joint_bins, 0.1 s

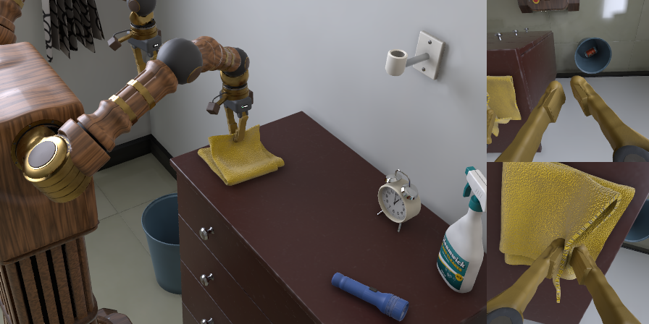R joints 119 -5 29 66 -33 -62 38, 560 -78 933, -1 -10 -99, 2 99 -10, 6. L joints 137 30 51 110 -54 -69 73, 417 144 1045, 0 -1 -100, -23 97 -1, 10. Torso joints 380. Camera -230 -1236 1943, 45 64 -62, 83 -56 3

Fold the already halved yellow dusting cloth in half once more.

124 133 130 130 130 136 124 13 128 128 128 128 128 128 128 25 128
